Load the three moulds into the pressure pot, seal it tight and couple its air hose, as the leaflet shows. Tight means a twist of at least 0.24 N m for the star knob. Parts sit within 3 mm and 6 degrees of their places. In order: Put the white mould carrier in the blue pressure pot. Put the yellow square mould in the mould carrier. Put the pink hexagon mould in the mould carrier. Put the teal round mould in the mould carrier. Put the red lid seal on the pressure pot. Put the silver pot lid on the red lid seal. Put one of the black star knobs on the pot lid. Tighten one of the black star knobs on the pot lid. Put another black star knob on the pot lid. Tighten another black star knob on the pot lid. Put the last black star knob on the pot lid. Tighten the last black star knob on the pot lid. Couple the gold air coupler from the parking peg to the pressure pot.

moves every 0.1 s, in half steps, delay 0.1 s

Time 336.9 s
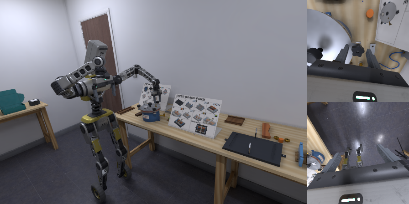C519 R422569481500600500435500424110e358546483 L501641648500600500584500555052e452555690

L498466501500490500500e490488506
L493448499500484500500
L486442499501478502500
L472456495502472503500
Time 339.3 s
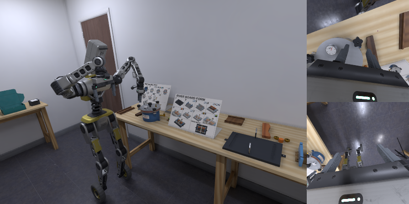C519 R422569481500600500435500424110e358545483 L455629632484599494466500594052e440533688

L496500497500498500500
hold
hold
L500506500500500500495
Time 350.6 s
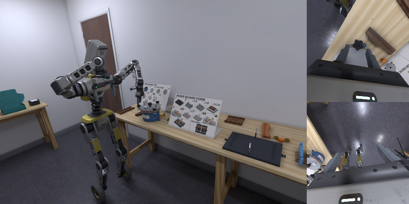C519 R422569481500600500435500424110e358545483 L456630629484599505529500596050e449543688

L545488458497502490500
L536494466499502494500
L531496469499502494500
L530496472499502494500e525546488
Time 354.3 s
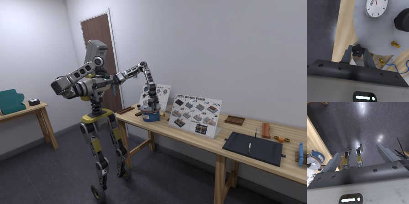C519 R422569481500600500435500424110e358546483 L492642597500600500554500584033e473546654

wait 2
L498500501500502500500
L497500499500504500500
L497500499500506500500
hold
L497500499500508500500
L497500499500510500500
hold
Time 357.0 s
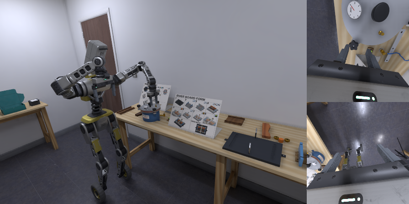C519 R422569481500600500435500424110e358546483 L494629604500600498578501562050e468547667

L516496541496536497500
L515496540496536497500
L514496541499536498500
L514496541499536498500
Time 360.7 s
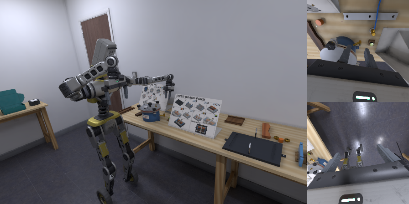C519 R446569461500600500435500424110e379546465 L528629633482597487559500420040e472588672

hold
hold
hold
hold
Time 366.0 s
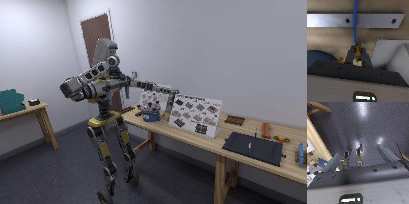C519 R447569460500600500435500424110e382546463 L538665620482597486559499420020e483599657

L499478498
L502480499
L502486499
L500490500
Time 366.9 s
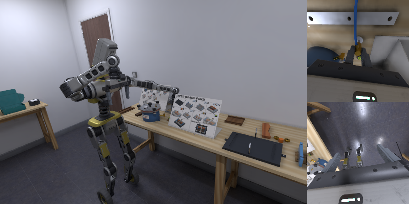C519 R447569460500600500435500424110e382546463 L538661619482597486559500420020e483596659

L477474513503504498500
L471466514501506497500
L469468510501506497500
L470474508503506496500
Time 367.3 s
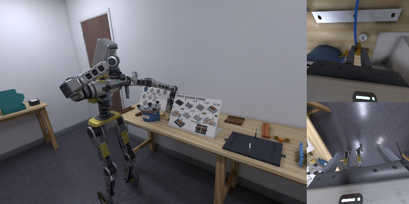C519 R447569460500600500435500424110e382546463 L532655622484598488556499417018e481584666

L469478499503508496500
L463480491503512496500
L458482494503512496500
L459486500503510496500
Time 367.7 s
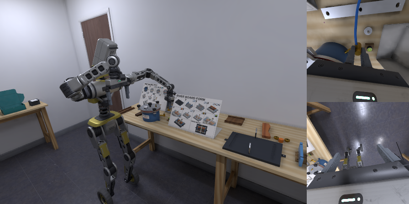C519 R447569460500600500435500424110e382546463 L525650621486599492550500413018e483558664

L466490501503508496500
L476492498503506496500
L482494496502504499500
hold
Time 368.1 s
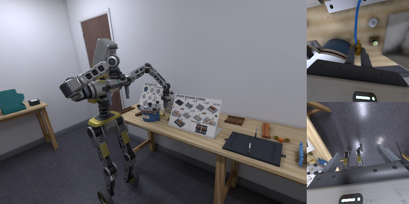C519 R447569460500600500435500424110e382546463 L518649621488599494545500411018e482551663

hold
L500500500
hold
L499500498
L496502497501502497500
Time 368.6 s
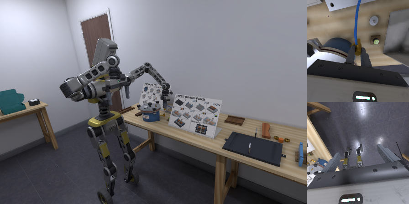C519 R447569460500600500435500424110e382546463 L517648621488599494545500410018e482550663

L494504494
L492504491501502497500
L492504491500502496500
L491504492500504496500
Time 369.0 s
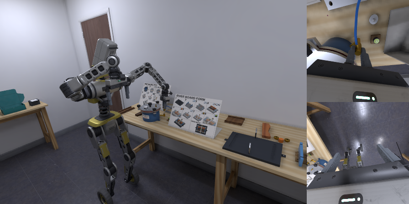C519 R447569460500600500435500424110e382546463 L516649619490599495543500410018e482549662

L494506494
L498508497
L500508500
L500506500
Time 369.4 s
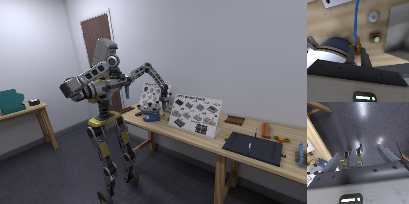C519 R447569460500600500435500424110e382546463 L515651618491600495542499409018e482550662

L500504500
L500506500
L500506500
L499506498e503496496
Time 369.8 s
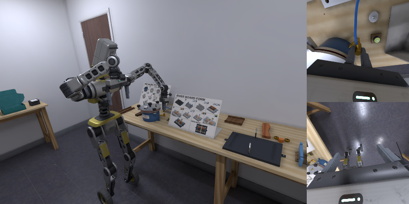C519 R447569460500600500435500424110e382546463 L515652618491600495542499409018e482551662

L499504498
L498504501
L500504500
hold
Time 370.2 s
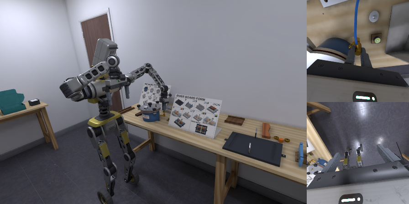C519 R447569460500600500435500424110e382546463 L515653618491600495542499409018e483551662

hold
hold
L500502500
L500506500
L500508500
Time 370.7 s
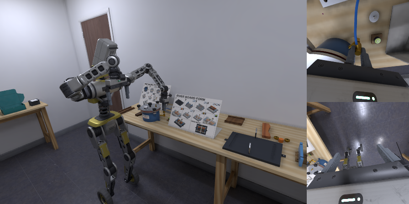C519 R447569460500600500435500424110e382546463 L515654618492600495542499409018e483552662

L500508500
L501508497
L501508497
L501510497
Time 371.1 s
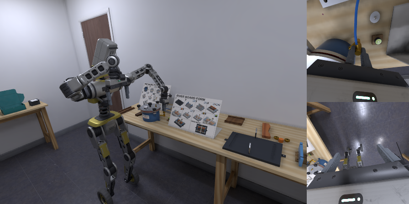C519 R447568460500600500435500424110e382546463 L515655618491600496542500409018e483554662

L501510497
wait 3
L501506497
L501508497
L501510497
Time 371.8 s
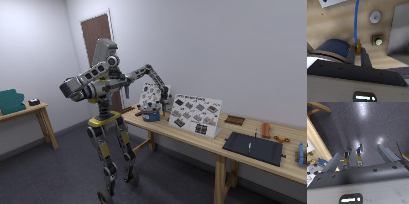C519 R446569460500600500435500424110e382546463 L515656618491600496542500409018e484555662

L501512497
L501514497
L501516497
hold
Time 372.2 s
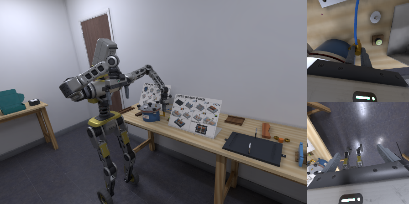C519 R446568460500600500435500424110e382546463 L515656618491600496542500409018e484555662

hold
hold
hold
L501512497
hold
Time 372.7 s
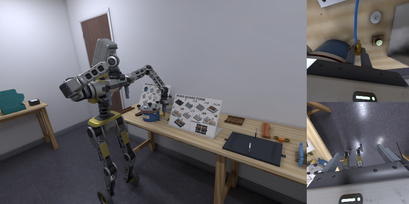C519 R446568460500600500435500424110e382546463 L515657618491600496542500409018e484556663

L499514498
hold
L499516498
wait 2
L499510498
L499504498
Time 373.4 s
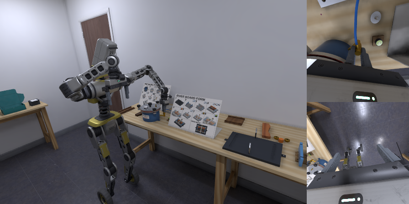C519 R446569460500600500435500424110e382546463 L515657618492600496542500409018e484556663

L499498498
L499494498
L499490498
L499488498
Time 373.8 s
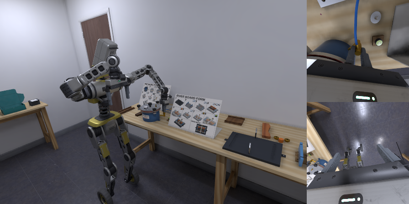C519 R447569460500600500435500424110e382546463 L515657619492600495542499409018e484555662

hold
hold
hold
L499494498
L499498498500500500514
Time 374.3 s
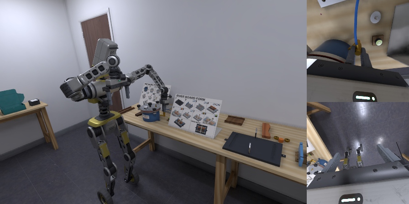C519 R447568460500600500435500424110e382546463 L515657619492600495542499409018e483555662

L499498498500500500510
hold
hold
hold
hold
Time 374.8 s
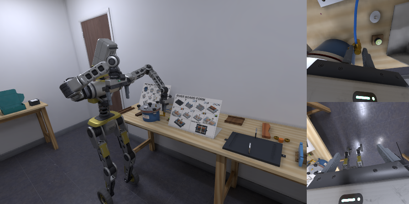C519 R447569460500600500435500424110e382546463 L515657618492600495542499409028e483555662

L500500500
L503486501
L504466503
L502444503
L499428503500500500540
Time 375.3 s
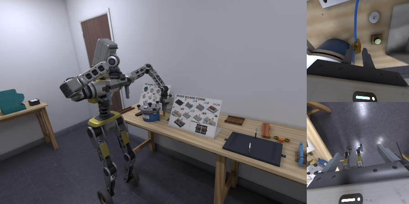C519 R447569460500600500435500424110e382546463 L515653618492600495542499409028e483552662

L494420501500500500540
L488418500500500500540
L487420501500500500540
L486422499500500500525
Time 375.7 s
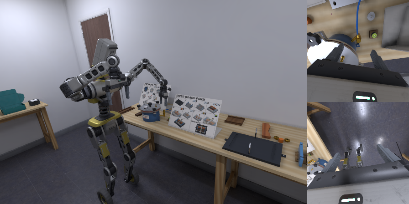C519 R447569460500600500435500424110e382546463 L514636619492600495542499409085e476538661

L478430489e463454496
L469438478502500499500
L459444468503500496500
L452450463504500495500
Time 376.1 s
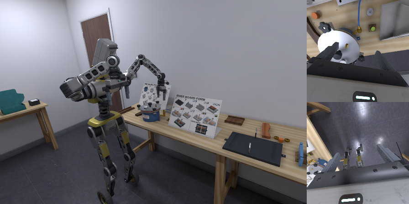C519 R447569460500600500435500424110e382546463 L508619615494600496542499409110e466526660

L449454462504502495500
L451456461503502494500e474488508
L454460464502500495500e485510522
L460466470503500496500e493510516
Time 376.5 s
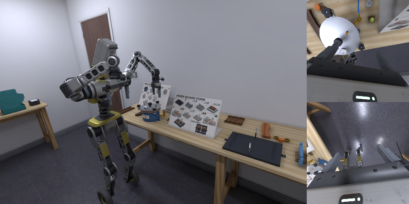C519 R447569460500600500435500424110e382546462 L497609607499600499541499409110e460522661

L470474475
L480482481502500499500
L490490490
hold
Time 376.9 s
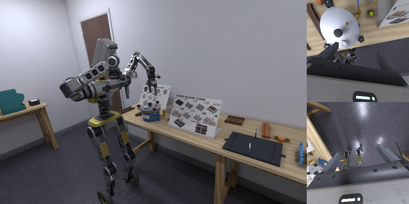C519 R447569460500600500435500424110e382546462 L491604602500600501541500409110e459521661

hold
hold
hold
hold
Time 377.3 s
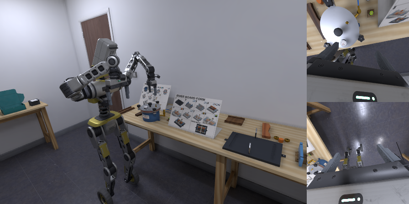C519 R447569460500600500435500424110e382546462 L491603602500600500541500409110e459521661

hold
hold
hold
hold
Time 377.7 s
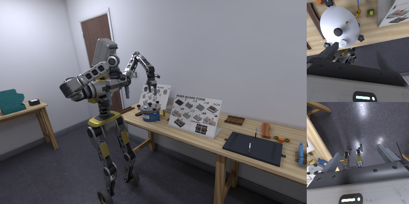C519 R447569460500600500435500424110e382546462 L491603602500600500541500409110e459521661

hold
hold
hold
hold
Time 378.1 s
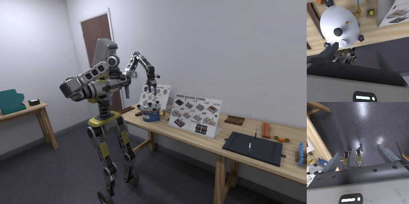C519 R447569460500600500435500424110e382546462 L491603602500600500541500409110e459521661

done
